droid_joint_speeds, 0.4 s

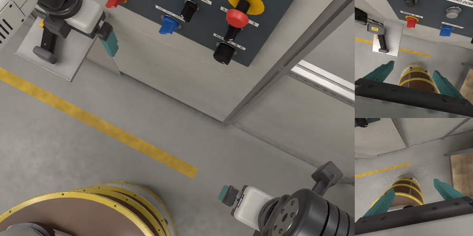R joints 5 -4 0 93 -9 90 -5, 444 -257 395, 0 0 -100, 0 -100 0, 110. L joints -4 19 0 75 -9 86 5, 596 175 342, 0 0 -100, 0 -100 0, 110. Camera 438 -107 1004, 14 7 -99, 45 -89 0

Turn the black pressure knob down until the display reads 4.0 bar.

[0.01, -0.07, -0.01, 0.13, 0.08, -0.24, 0.05, 0.00, 0.00, 0.00, 0.00, 0.00, 0.00, 0.01, 0.00, 0.00]
